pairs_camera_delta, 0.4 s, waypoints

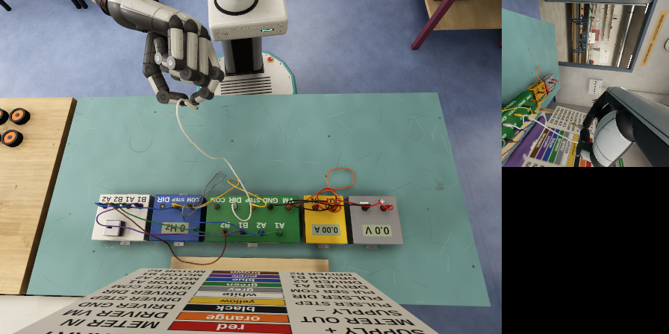R -108 -108 460, 14 97 20, 98 -10 -18, 0, tips 25 54 154, 26 78 157, 9 64 89, -14 61 80, -31 60 72. Base. Camera 774, -5 -32 -95

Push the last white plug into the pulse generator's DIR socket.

position x=-74 y=+35 z=+34 rotation rx=-8.7 ry=-5.6 rz=-1.0 thumb thumb_x=+1 thumb_y=+11 thumb_z=-5 index index_x=+2 index_y=-10 index_z=-6 middle middle_x=+0 middle_y=+0 middle_z=+0 ring ring_x=-1 ring_y=+0 ring_z=+0 little little_x=+1 little_y=+0 little_z=+1
